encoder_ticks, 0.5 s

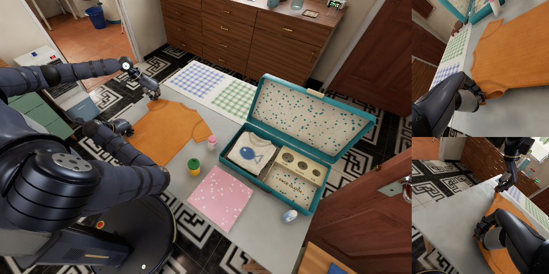R joints 28 2 -85 103 -7 -89 76, 333 149 32, 1 9 -100, 97 22 3, 0, tips 15 48 121, 24 57 125, 4 59 125, -12 52 122, -28 55 109. L joints 50 38 -60 75 77 -56 -39, 593 193 48, 0 10 -100, -47 88 8, 0, tips 19 -51 120, 15 -61 126, 4 -50 122, -12 -52 122, -28 -54 109. Torso joints 742. Base. Camera 125 -494 765, 47 33 -82, 57 -82 -1
2370,2066,1084,3220,1963,1041,2913,0,15,48,121,24,57,125,4,59,125,-12,52,122,-28,55,109,2613,2478,1361,2900,2923,1409,1609,0,19,-51,120,15,-61,126,4,-50,122,-12,-52,122,-28,-54,109,742,0,0,2048

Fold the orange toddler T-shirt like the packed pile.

2347,2155,1108,3319,1951,1119,2983,0,20,75,104,20,37,115,5,48,120,-12,53,122,-27,55,109,2694,2434,1295,2950,2838,1328,1723,0,20,-74,105,20,-37,116,4,-47,120,-12,-52,122,-28,-54,109,741,0,0,2048
